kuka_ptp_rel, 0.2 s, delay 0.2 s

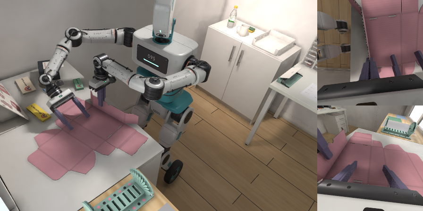R joints 95 40 -120 67 -14 62 -99, 547 -121 30, -6 82 -57, 100 8 0, 100. L joints 94 -9 -88 81 90 -93 5, 393 -123 52, 7 1 -100, 99 9 7, 3. Torso joints 321. Base. Camera 1056 665 973, -63 -40 -67, -61 79 10

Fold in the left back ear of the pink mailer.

R: PTP_REL {A1 -0.31, A2 -1.27, A3 0.38, A4 -0.42, A5 0.00, A6 -0.69, A7 0.62}
L: PTP_REL {A1 -0.10, A2 1.20, A3 0.05, A4 1.13, A5 -0.06, A6 -0.02, A7 -0.07}
L: GRIP(0.0)
